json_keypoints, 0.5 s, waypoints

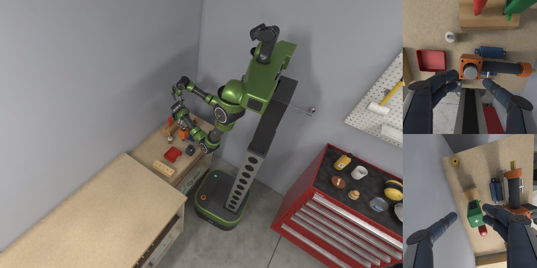R 624 -165 1013, 0 0 -100, -96 28 0, 45, tips 0 -32 145, 12 30 147, -12 30 146. L 471 -14 959, 0 0 -100, -13 -99 0, 45, tips 0 32 145, 12 -30 147, -12 -30 147. Base. Camera -116 1002 2218, 25 -60 -76, -88 -47 8
{"right": {"points": [624.3, -164.1, 1133.0, 655.2, -173.7, 1013.0, 593.1, -155.3, 1013.1], "thumb": [0.0, -31.5, 145.0], "index": [11.5, 30.5, 146.8], "middle": [-11.5, 30.2, 146.5]}, "left": {"points": [471.3, -13.6, 1078.8, 466.7, -46.1, 958.9, 475.0, 18.3, 958.7], "thumb": [0.0, 31.7, 145.3], "index": [11.5, -30.2, 146.5], "middle": [-11.5, -30.4, 146.6]}, "base": [0.0, 0.0, 0.000]}

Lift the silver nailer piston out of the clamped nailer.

{"right": {"points": [624.2, -164.1, 1133.1, 655.3, -173.8, 1013.0, 592.8, -155.3, 1013.1], "thumb": [0.0, -31.8, 145.1], "index": [11.5, 29.9, 146.3], "middle": [-11.5, 29.7, 146.6]}, "left": {"points": [470.5, -16.9, 1050.3, 467.7, -43.3, 930.3, 474.1, 9.7, 930.4], "thumb": [0.0, 25.4, 145.3], "index": [11.5, -23.6, 146.5], "middle": [-11.5, -23.8, 146.5]}}
